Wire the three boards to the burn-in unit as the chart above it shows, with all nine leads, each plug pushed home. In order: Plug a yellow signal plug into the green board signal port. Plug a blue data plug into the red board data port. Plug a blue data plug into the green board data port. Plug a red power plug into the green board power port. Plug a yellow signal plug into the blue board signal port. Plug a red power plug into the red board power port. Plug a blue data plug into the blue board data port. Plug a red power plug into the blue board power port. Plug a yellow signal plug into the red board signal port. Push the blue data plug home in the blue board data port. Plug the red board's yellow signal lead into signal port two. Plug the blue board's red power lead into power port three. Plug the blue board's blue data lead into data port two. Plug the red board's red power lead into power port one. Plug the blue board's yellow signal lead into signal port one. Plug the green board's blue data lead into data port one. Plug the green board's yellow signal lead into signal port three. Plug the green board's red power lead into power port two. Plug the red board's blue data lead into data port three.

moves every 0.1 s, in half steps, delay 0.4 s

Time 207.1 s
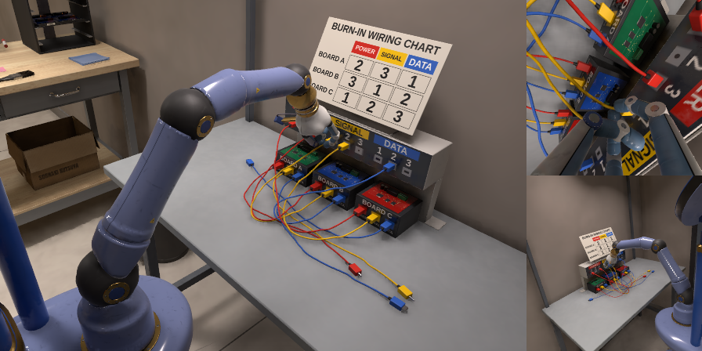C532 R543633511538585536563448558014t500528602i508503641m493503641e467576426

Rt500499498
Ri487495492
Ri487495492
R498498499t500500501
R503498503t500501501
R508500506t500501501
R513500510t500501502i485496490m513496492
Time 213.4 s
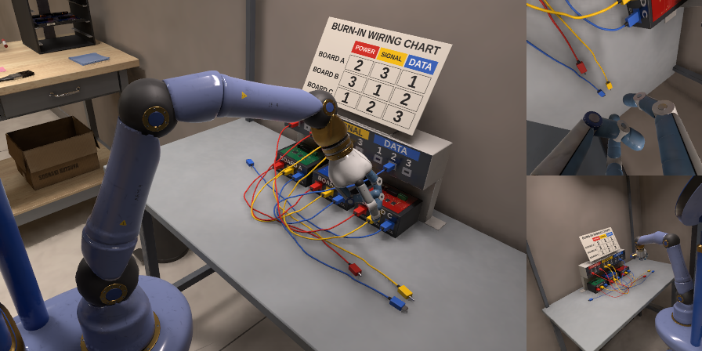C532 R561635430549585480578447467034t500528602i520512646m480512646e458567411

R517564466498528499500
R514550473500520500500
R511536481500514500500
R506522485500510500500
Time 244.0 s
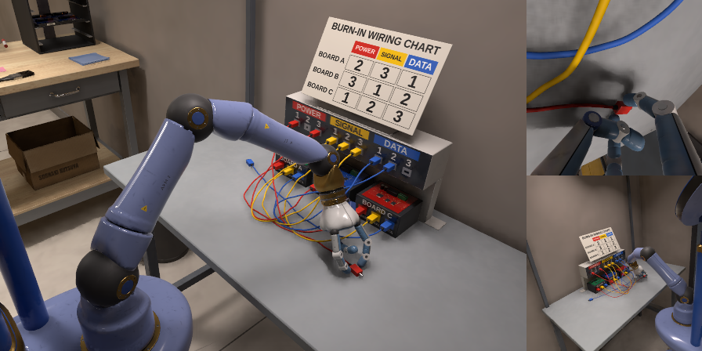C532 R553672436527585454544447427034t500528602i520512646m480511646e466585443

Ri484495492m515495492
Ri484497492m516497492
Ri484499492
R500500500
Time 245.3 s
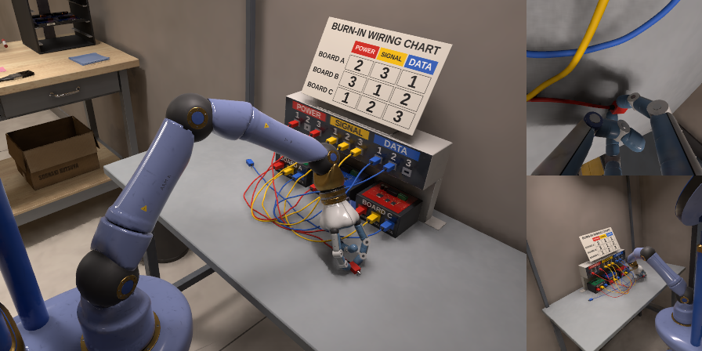C532 R553670436527585455544447427023t500528601i514504644m486504644e465584443

R392486482505500504500
R391488481505502504500
R391488481505502504500
R392488482504500506500
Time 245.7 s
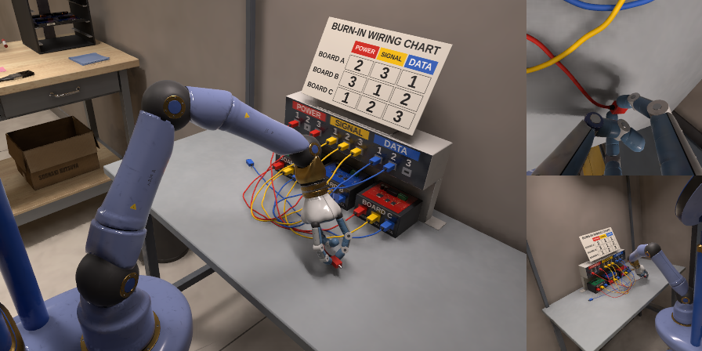C532 R539666435527586457544449426023t500528601i514504644m486504644e456576438

R390486488504498506500
R390482496502494505500
R395474511502486505500
R402466530500476504500
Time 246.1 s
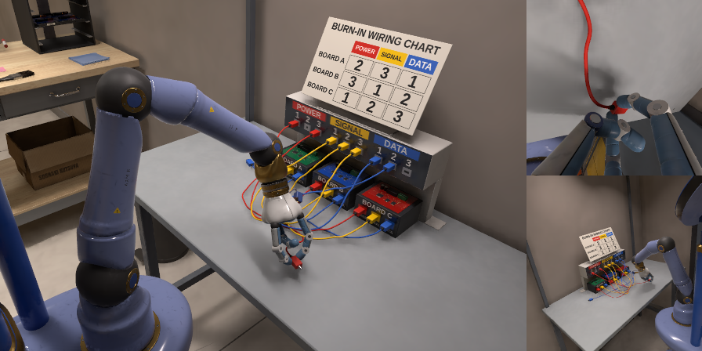C532 R516663431526588461546453424023t500528601i514504643m486504644e442566423

R417462545501468503500
R432460556499464502500
R447460562499464502500
R461460566499464502500
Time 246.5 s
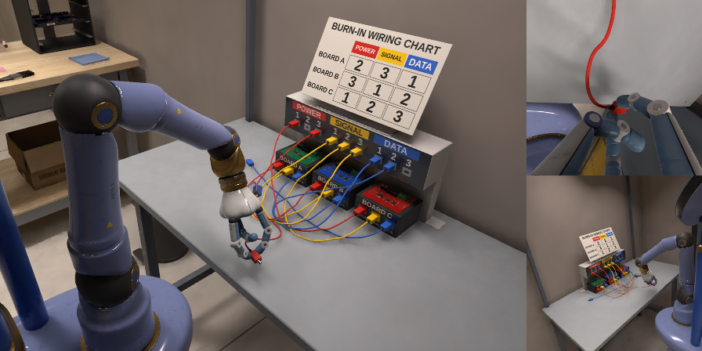C532 R491658433528590466555456429023t500528601i514504643m486504644e435561395

R475462568500462500500
R488464573500462500500
R502466577499462497500
R516468579500462496500
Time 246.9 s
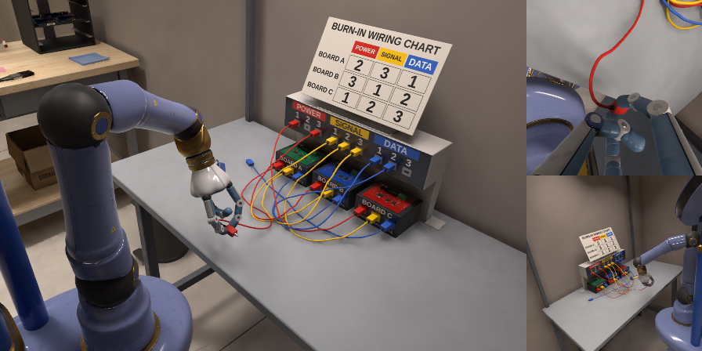C532 R479649445536590474572456447023t500528601i514504643m486504644e434561390

R529468580500462496500
R537470581502462496500
R542470585502462494500
R542470584502462494500
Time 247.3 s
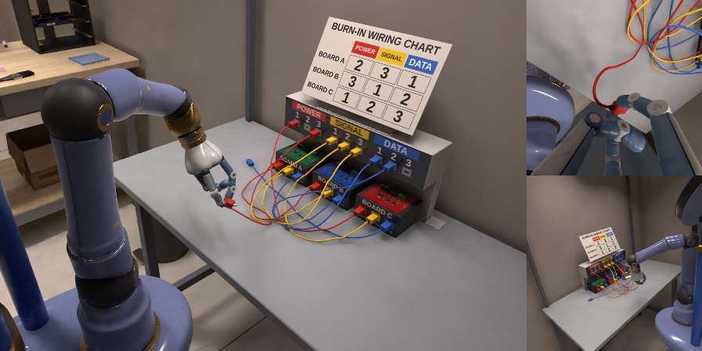C532 R479642462543589485584454469023t500528601i514504643m486504644e433561397

R541470583501462494500
R542470584503460493500
R544470584503460493500
R545470583502462494500
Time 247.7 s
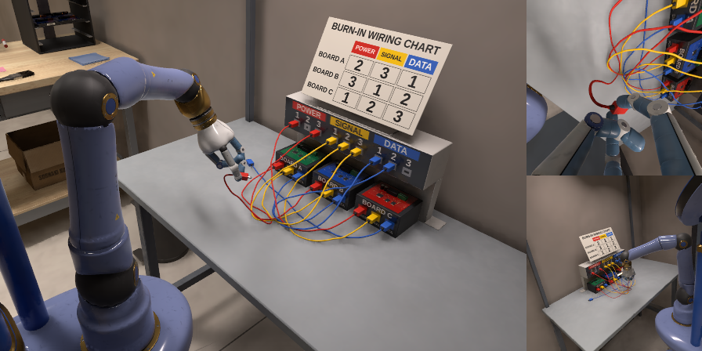C532 R488635480548588498588452493023t500528601i514504643m486504644e432562407

R548478581502462494500
R552486577502462494500e508516551
R555494569502464494500
R556502563502466494500
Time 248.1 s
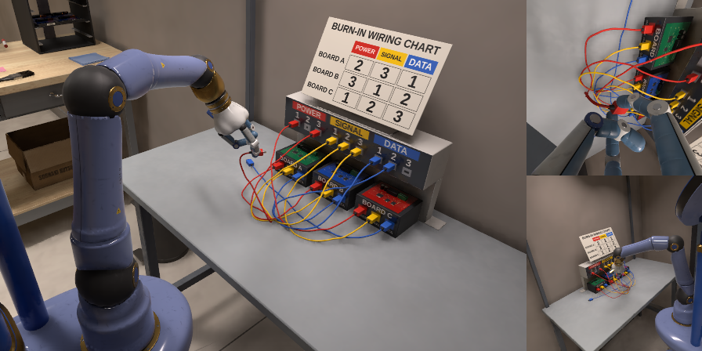C532 R497629499550586512584449518023t500528601i514504643m486504644e433564418

R558510553502468494500
R557514549502470496500
R554516543502472496500
R549516538503476497500
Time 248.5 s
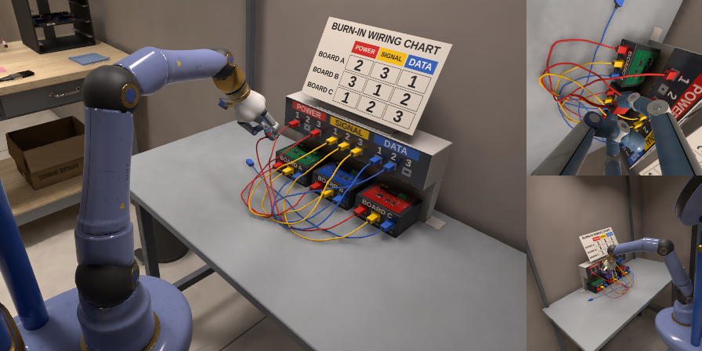C532 R506628513548585523576447537023t500528601i514504643m486504644e435567427

R538514529503482497500
R530510522503486499500
R520506513503490499500
R514504508501494498500
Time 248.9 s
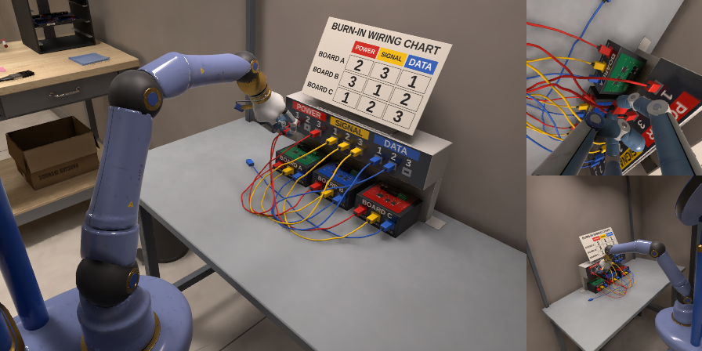C532 R518631524543583534565445553023t500528601i514504643m486504644e444573437

hold
hold
R500500500
hold
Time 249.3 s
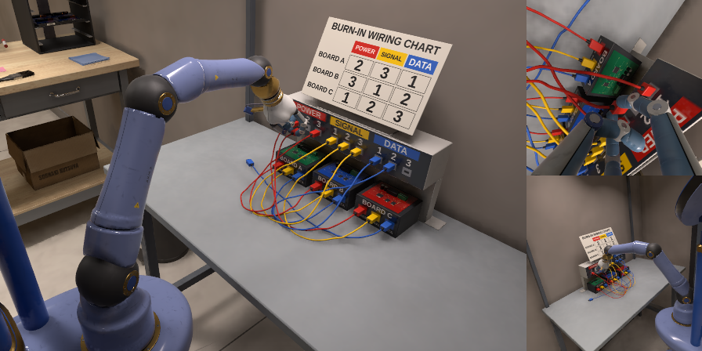C532 R523633528541583538560444557023t500528601i514504643m486504644e449575440

hold
hold
R507498505501500503500
R513496510500502504500
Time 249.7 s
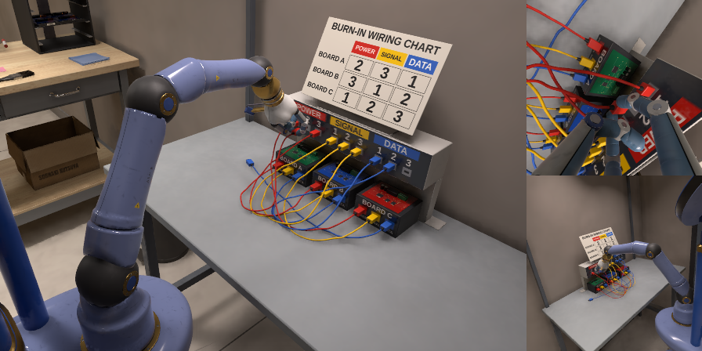C532 R523633528541583538559444557023t500528601i514504643m486504644e449575440

R517498512
R514498513501500503500
R513498510
R511498509
R510500511
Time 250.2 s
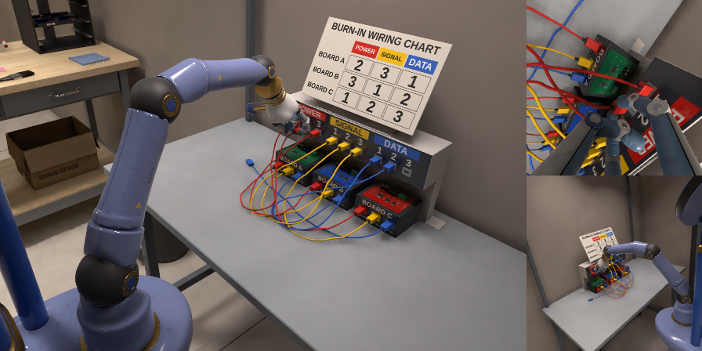C532 R525632530540583538561445557023t500528601i514504643m486504644e451577442

R514500513
R519502517
R520504519
R521504518
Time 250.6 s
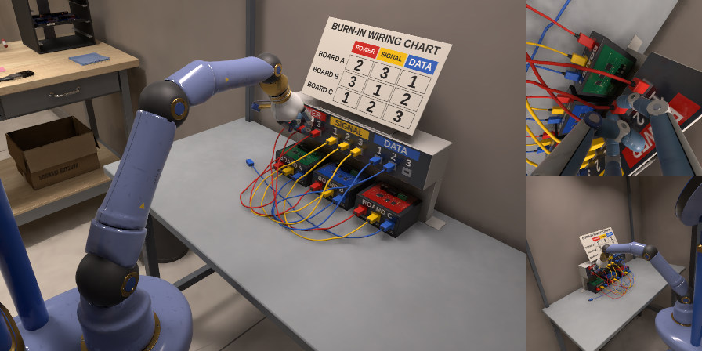C532 R527632532539584538561445557022t500528601i514504643m486504644e453579444

R519504517
hold
R509504508
hold
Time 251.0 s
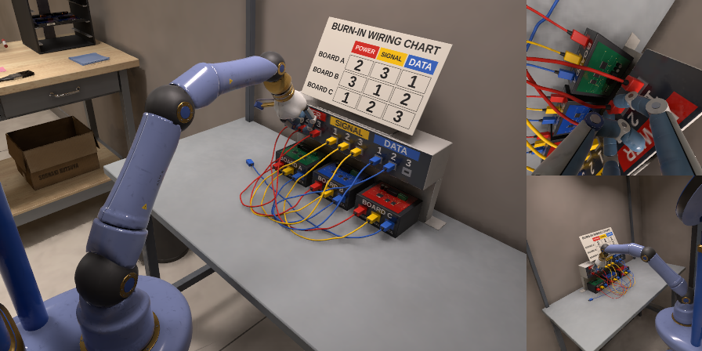C532 R530632535539584538562446557022t500528601i514500641m486499642e456583447

R508504506
R507504505
R503502499
R496502494
